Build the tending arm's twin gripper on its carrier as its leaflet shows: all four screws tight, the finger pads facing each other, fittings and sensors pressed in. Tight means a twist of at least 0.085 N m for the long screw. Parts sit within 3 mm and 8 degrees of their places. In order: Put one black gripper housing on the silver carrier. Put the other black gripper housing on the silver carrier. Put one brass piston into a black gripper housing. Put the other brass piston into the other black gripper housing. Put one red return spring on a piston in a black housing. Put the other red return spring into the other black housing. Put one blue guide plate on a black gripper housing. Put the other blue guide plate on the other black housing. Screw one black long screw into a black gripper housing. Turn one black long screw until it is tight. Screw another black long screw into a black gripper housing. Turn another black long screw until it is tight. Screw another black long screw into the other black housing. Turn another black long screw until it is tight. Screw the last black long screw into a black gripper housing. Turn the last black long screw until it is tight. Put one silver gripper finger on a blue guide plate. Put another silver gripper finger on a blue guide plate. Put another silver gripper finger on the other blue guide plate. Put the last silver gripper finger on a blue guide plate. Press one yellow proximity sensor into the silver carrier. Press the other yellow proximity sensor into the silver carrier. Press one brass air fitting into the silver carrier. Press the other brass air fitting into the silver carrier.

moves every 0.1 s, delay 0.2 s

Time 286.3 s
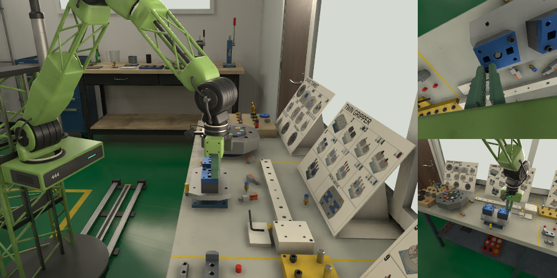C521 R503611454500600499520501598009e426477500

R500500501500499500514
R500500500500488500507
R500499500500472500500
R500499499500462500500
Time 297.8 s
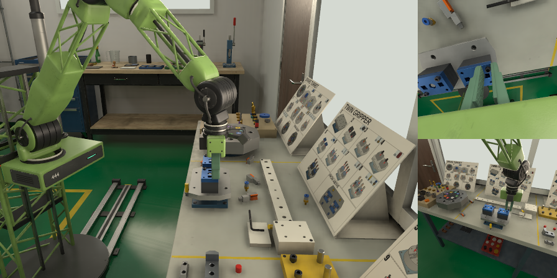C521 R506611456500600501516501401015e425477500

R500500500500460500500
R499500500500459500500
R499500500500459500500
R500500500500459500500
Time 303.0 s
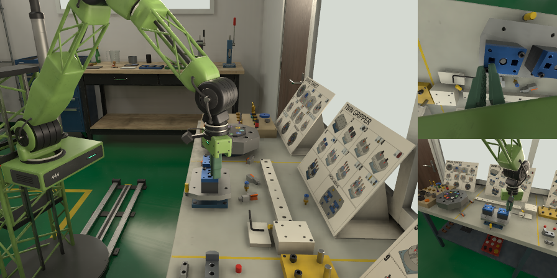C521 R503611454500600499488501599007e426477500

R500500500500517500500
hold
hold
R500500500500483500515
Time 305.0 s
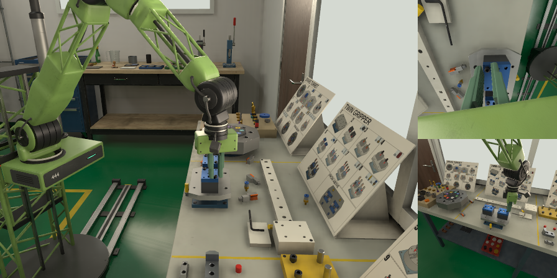C521 R506611454501600501407501463016e426477500

R500501500500459500500
R500500500500459500500
R500500500500459500500
R499500500500459500500
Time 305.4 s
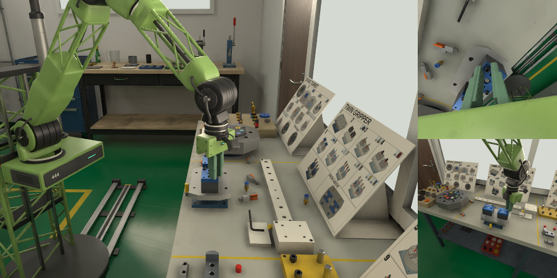C521 R507611455500600502453501412016e426477500

R499500500500459500500
R500500500500459500500
R501500500500459500500
R500500500500460500500
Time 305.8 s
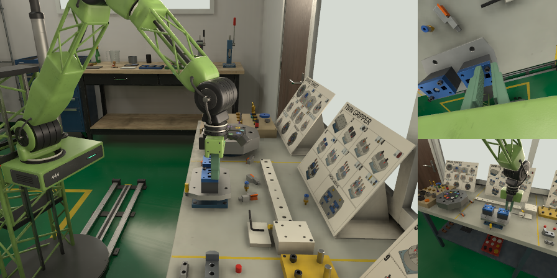C521 R506611455499600501506501400016e426477500

R500500500500460500500
R500500500500459500500
R500501500500459500500
R500500500500459500500
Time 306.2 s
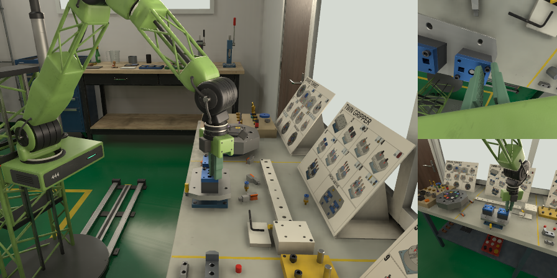C521 R506611456499600501569501428016e426477500

R500500500500459500500
R500500500500459500500
R500500500500459500500
R500500500500459500500
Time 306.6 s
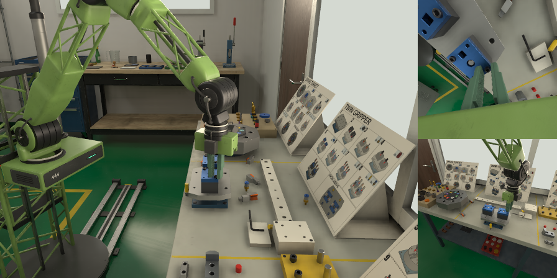C521 R505611456498600500597501475016e426477500

R500500500500459500500
R500500500500460500500
R500500500500461500500
R500500500500467500500
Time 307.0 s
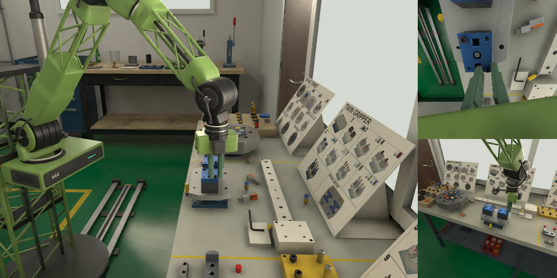C521 R504611456499600499593502537016e426477500

R500500500500482500500
hold
hold
R500500500500517499484
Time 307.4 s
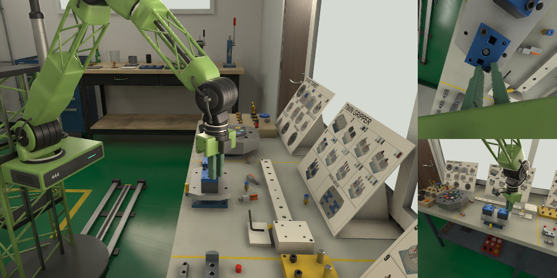C521 R503611455499600499572502569016e426477500

R500500500500534500500
R500500500500540500500
R500500500500541500500
R500500500500541500500
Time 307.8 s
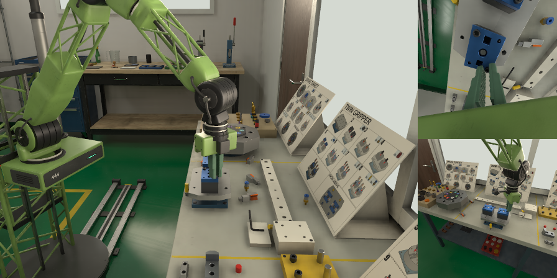C521 R504611456499600499594501535008e426477500

R500499500500541500500
R500499500500541500500
R500499500500541500500
R500499500500541500500
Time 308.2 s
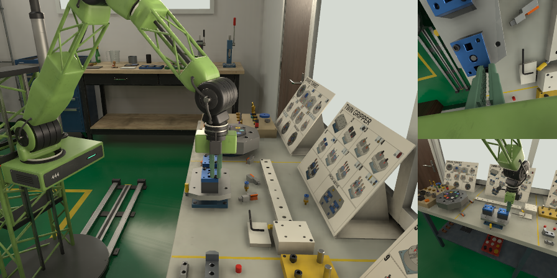C521 R505612456499600500596501473007e426477500

R500499500500540500500
R500499500500540500500
R500499500500541500500
R500499500500541500500
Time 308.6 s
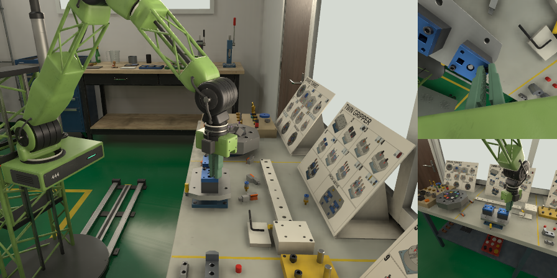C521 R506612456499600500568501427007e426477500

R500499500500541500500
R500499501500541500500
R500499501500541500500
R500499500500541500500
